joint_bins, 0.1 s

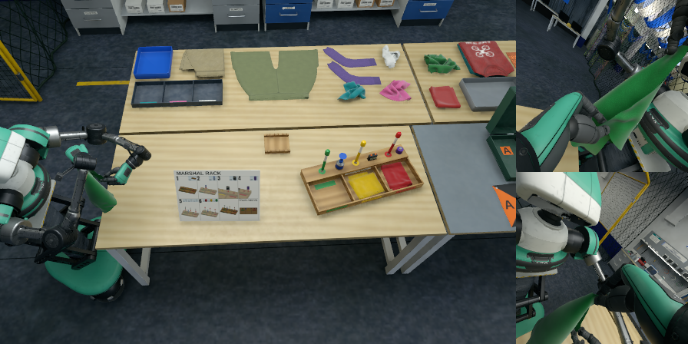R joints 97 17 -46 80 133 -102 -44, 357 14 472, -19 22 -96, -62 73 29, 0, tips 15 41 126, 16 53 126, 6 45 63, -10 43 56, -22 42 51. L joints 69 27 -55 73 140 -105 0, 384 47 283, -96 -6 -27, -6 100 0, 0, tips 15 -39 125, 16 -53 126, 7 -45 63, -10 -43 56, -22 -42 51. Torso joints 258. Base. Camera 1079 -851 1725, 2 53 -84, 100 -4 0

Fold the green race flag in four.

128 128 128 128 128 128 128 0 128 128 128 128 128 128 128 128 128 128 128 128 128 128 128 128 128 128 128 128 128 128 0 128 128 128 128 128 128 128 128 128 128 128 128 128 128 128 128 128 128 128
